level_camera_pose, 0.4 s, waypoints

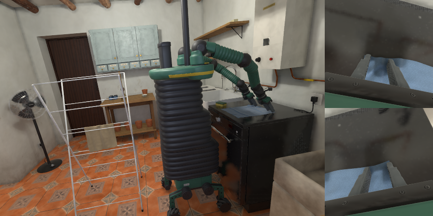R 868 472 1276, 56 83 8, 14 0 -99, 41. L 839 472 1476, 55 83 8, 14 0 -99, 41. Base. Camera 1340, -3 27 96, 99 10 0
R717618569556583508514500401041 L710618619555583508514500401041 B500500500

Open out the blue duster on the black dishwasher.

R717617566556583508514500401050 L709618622555583508514500401051
